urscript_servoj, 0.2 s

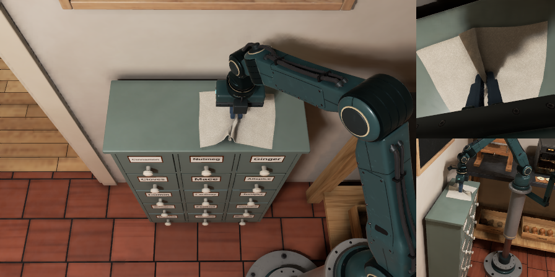R joints 10 33 98 0 49 35, 474 -87 953, 0 0 -100, -71 -70 0, 8. Camera 206 302 1792, 29 -31 -91, -71 -70 1
servoj([0.1802, 0.5734, 1.7018, 0.0030, 0.8617, 0.6128])
rq_move(237)

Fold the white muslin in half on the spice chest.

servoj([0.1776, 0.5713, 1.7016, 0.0024, 0.8643, 0.6159])
rq_move(238)
